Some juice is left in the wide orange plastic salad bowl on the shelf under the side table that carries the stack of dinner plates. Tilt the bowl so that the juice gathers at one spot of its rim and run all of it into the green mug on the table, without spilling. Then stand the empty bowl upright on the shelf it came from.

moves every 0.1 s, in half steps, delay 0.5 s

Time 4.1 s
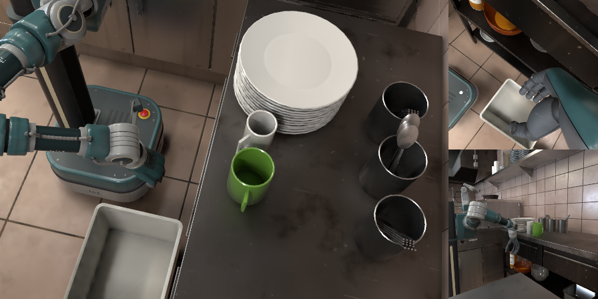C563 R471778376457587523589545495049t515515625i521579625m504579625r488580622l472582609e394695358

R511604530501492469500
R513604530501494469500
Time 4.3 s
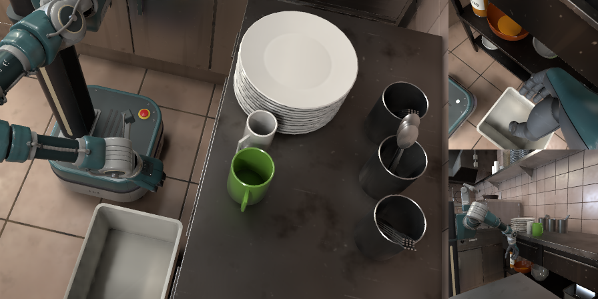C563 R471793378467591525594534501049t515515625i521579625m504579625r488579622l472582609e394697357

R518604534499496470500
R524602537499496470500
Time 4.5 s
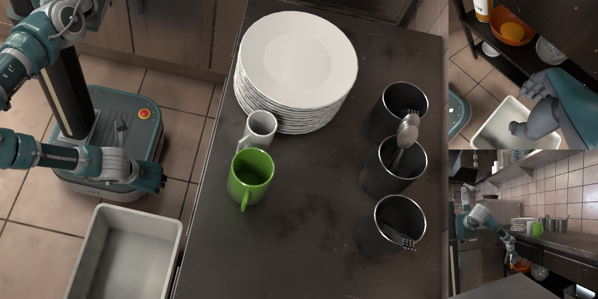C563 R472804381477594526597523505049t515515625i521579625m504579625r488579622l472582609e396700356

R535592539498494469500
R544578544498494466500
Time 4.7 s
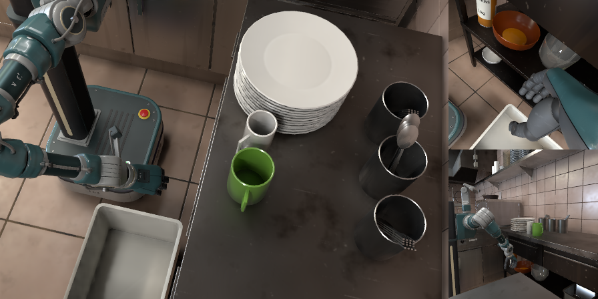C563 R473815384486595527599512508049t515515625i521579625m504579625r488579622l472582609e401705353

R553556546496494462500
R557534544493494462500e543574514
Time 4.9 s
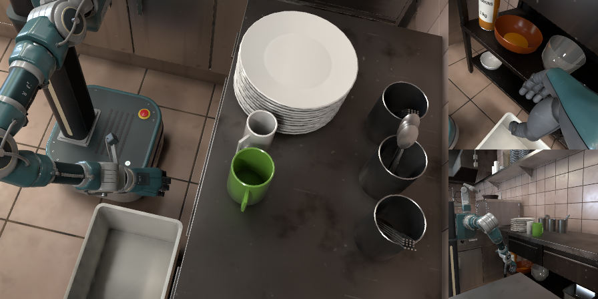C563 R475826387497596527599501511049t515515625i521579625m504579625r488579622l472582609e406713351

R562512538493494462500
R566496537493496462500
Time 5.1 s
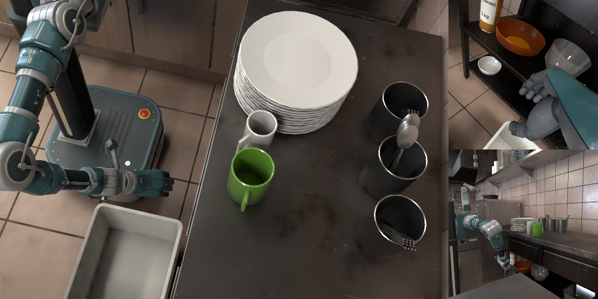C563 R478837390506596527599490512049t515515625i521579625m504579625r488579622l472582609e412723349

R566484534492496464500
R566474531492498464500
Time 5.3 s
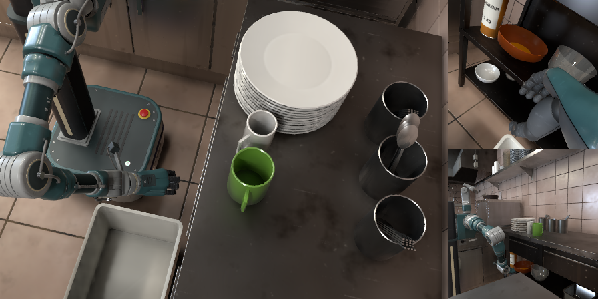C563 R484845395518595527596478515049t515515625i521579625m504579625r488579622l472582609e417733350

R557472526492498467500
R543478521494500473500
